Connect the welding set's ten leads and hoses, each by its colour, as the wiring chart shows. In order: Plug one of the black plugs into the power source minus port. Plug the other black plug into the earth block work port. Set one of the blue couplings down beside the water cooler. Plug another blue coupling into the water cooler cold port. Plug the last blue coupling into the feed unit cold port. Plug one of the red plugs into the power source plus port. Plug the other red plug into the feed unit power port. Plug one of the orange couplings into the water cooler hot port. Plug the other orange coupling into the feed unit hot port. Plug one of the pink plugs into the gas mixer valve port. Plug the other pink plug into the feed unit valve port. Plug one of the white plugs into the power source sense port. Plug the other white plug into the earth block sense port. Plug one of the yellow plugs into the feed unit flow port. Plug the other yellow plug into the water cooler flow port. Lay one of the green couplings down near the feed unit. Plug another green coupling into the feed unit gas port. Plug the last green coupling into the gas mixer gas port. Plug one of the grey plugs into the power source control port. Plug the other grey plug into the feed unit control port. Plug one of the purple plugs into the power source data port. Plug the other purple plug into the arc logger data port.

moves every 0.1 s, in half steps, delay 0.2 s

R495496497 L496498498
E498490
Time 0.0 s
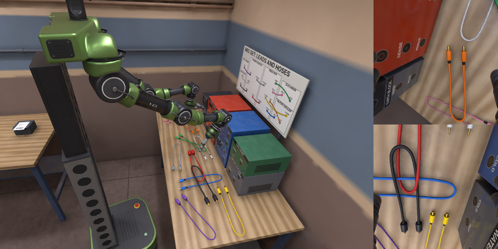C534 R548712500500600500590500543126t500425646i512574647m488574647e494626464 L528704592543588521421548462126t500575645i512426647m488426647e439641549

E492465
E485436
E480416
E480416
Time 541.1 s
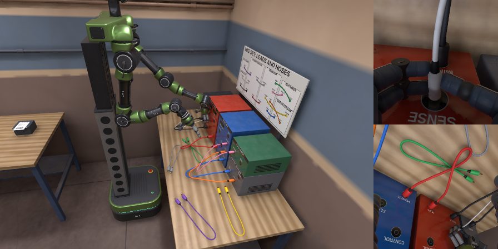C534 R514698523517595526416500555126t500425646i512574647m488574647e407671520 L552736614516598492486510598007t500512628i512488630m488488630e468644615

hold
L514494505
L514494505
L516494505
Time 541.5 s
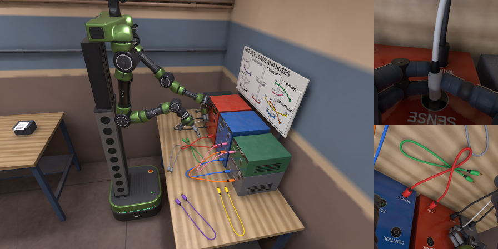C534 R514698523517595526416500555126t500425646i512574647m488574647e407671520 L552736614516598493486510598007t500512628i512488630m488488630e469643615

hold
L516494505
L514496503
L512494503
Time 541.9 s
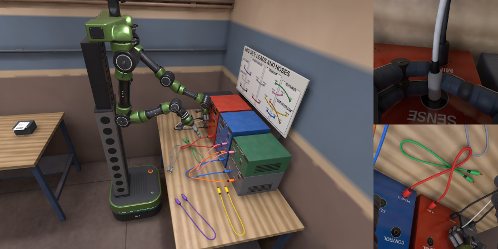C534 R514698523517595526416500555126t500425646i512574647m488574647e407671520 L553736614516598493486510598007t500512628i512488630m488488630e471641615

L512494503
L500500502500500500500
hold
hold
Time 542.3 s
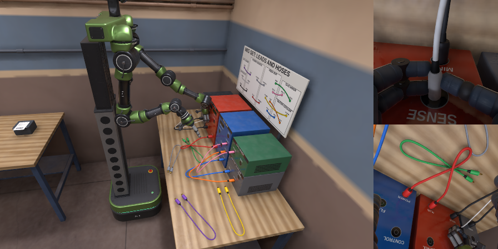C534 R513698523517595526416500555126t500425646i512574647m488574647e407671520 L553736614516598493486510598007t500511627i512488630m488488630e472640615

hold
hold
hold
L498498500
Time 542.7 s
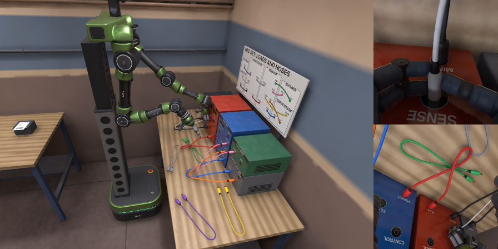C534 R514698523517595526416500555126t500425646i512574647m488574647e407671520 L553736614516598493486509599007t500511627i512488630m488488630e471641615

L496498500
L494498500
L492498500
L490498500
L488498499
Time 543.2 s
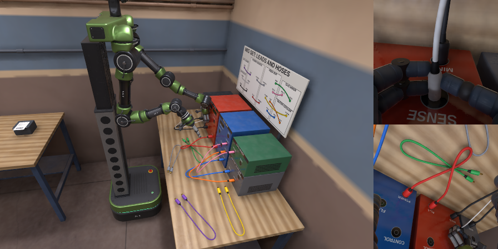C534 R514698523517595526416500555126t500425646i512574647m488574647e407671520 L553736614516598493486510599007t500511627i512488630m488488630e469643615

hold
hold
hold
hold
